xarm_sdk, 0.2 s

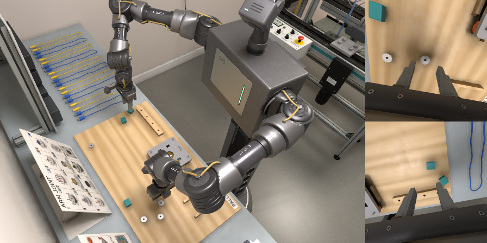R 420 -352 157, 1 0 -100, 14 -99 1, 42. L 475 123 80, 0 0 -100, -99 -13 0, 45. Base. Camera 715 572 1250, -35 -51 -79, -87 49 7
right.set_servo_cartesian([419.9, -352.0, 157.3, 179.7, -0.3, 8.0])
right.set_gripper_position(326)
left.set_servo_cartesian([475.4, 122.8, 80.4, 180.0, -0.1, -82.3])
left.set_gripper_position(345)
base.move(0.0, 0.0, 0.0)

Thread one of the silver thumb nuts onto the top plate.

right.set_servo_cartesian([420.0, -352.7, 157.1, 179.7, -0.3, 8.0])
left.set_servo_cartesian([477.4, 126.3, 64.5, 180.0, 0.0, -82.3])
